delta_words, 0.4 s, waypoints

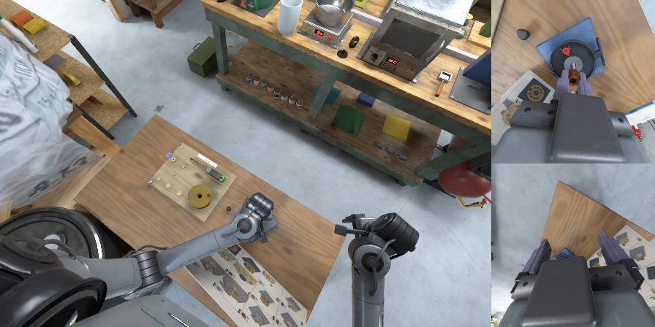R 330 713 39, 0 100 0, 5 0 -100, 94. L 43 862 125, 0 100 0, 100 0 -2, 20. Base. Camera 965, 0 93 38, 100 0 0

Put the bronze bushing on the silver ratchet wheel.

R right 0 L left 1 down 8 close 19 B500500500
